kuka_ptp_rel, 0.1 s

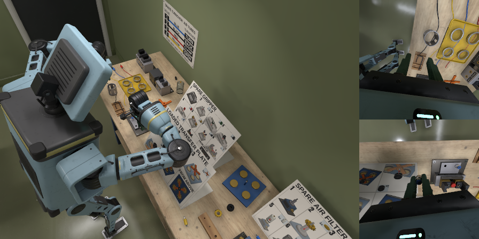R joints 99 30 -80 120 -89 99 -90, 359 -91 161, 0 0 -100, 0 100 0, 15. L joints 106 66 -85 117 94 -96 -51, 401 325 172, 1 0 -100, 98 -21 1, 41. Torso joints 494. Base. Camera -39 -719 1170, 45 42 -79, 73 -68 6

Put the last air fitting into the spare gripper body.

R: PTP_REL {A1 0.02, A2 -4.54, A3 -0.44, A4 -4.58, A5 -0.65, A6 -0.21, A7 -4.22}
R: GRIP(0.2)
